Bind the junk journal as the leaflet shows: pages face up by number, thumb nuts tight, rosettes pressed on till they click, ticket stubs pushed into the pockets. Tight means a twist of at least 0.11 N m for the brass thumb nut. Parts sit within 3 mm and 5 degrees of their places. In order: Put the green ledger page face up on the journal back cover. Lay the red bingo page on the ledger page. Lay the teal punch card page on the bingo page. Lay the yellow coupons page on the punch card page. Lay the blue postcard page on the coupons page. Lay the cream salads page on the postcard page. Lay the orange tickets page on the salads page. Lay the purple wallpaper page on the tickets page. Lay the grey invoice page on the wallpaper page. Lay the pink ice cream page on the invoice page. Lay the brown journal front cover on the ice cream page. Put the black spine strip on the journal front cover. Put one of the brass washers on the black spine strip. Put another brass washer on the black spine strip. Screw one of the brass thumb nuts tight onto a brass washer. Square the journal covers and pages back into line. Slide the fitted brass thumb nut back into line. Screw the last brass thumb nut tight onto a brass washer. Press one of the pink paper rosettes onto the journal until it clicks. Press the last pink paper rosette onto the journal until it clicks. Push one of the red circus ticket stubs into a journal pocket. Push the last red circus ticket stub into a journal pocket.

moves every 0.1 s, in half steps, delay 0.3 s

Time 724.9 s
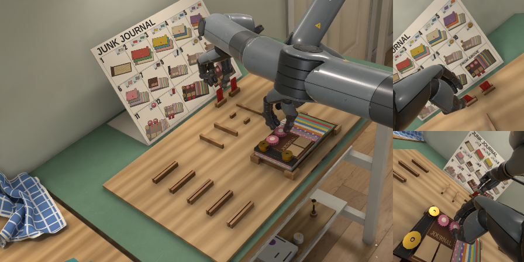C537 R529676475498600500428499570017t517530623i525564625m506564625r487540567e598578511 L493672529502600498572498431023t517473623i525433625m506433625r487460567e534611428

Rt500501500i500498500m500498500r500500499
Rt500506498i500496499m500496499
Rt501515494i499492497m500493496r500500498
Rt500498501i500500501m500500501r500500501
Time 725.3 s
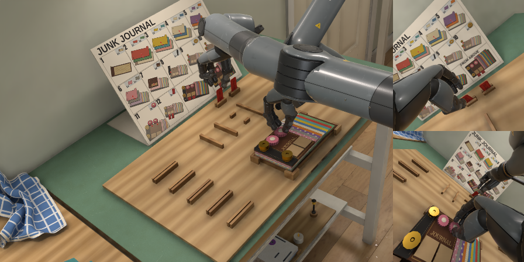C537 R529676475498600500428499570006t517537622i525559624m506559624r487540566e598578511 L493672529502600498572498431023t517473623i525433625m506433625r487460567e534611428

Rt500501500i500499500m500499500r500501500
Rt501509497i500494498m500496499r500500498
Rt500495502i500502500m500502501r500500501
Rt499495503i500502502m500501502
